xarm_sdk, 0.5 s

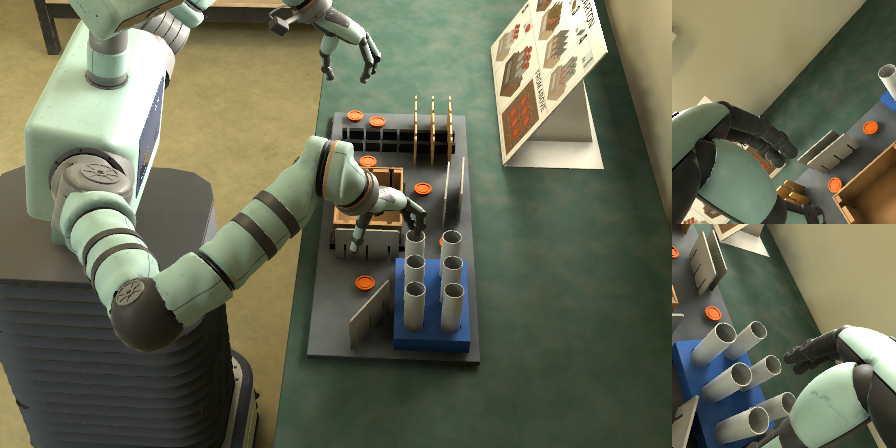R 534 -258 214, 0 0 -100, 86 51 0, 81, tips 13 -10 103, 18 89 104, 3 90 105. L 466 13 312, 2 0 -100, -100 -1 -2, 42, tips 13 -11 105, 20 -64 105, 5 -67 105. Base. Camera 544 -1227 1146, -6 73 -68, 100 7 -2
right.set_servo_cartesian([533.9, -257.6, 213.9, -180.0, 0.1, 120.7])
right.set_gripper_position(850)
right.move_thumb(12.8, -10.5, 103.3)
right.move_index(17.8, 89.1, 104.2)
right.move_middle(3.5, 89.7, 105.3)
left.set_servo_cartesian([465.5, 13.2, 312.3, -179.0, -0.3, -89.6])
left.set_gripper_position(441)
left.move_thumb(12.8, -11.0, 104.7)
left.move_index(19.8, -63.7, 105.4)
left.move_middle(5.3, -66.9, 105.4)
base.move(0.0, 0.0, 0.0)

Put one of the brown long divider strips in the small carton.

right.set_servo_cartesian([533.4, -258.3, 213.9, -180.0, 0.1, 120.7])
right.move_thumb(12.6, -10.3, 103.3)
right.move_index(17.8, 89.0, 104.3)
right.move_middle(3.4, 89.6, 105.3)
left.set_servo_cartesian([536.0, 92.8, 243.8, -178.0, 0.1, -89.4])
left.set_gripper_position(169)
left.move_thumb(12.8, -24.4, 104.7)
left.move_index(19.8, -52.8, 105.4)
left.move_middle(5.3, -51.6, 105.5)
base.move(0.0, -0.2, 0.0)
